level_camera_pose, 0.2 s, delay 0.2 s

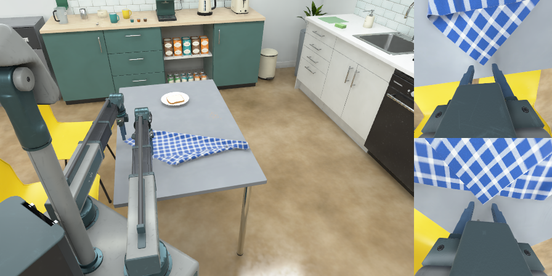R -314 987 1208, 1 100 0, 85 -1 -52, 41. L -476 988 1357, 0 100 -1, 15 -1 -99, 42. Camera 1763, 0 59 80, 100 0 0
R421747552501600500585499448041 L381747589500600499515499401042

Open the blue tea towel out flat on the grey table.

R421754552 L381754589500600499515499401042
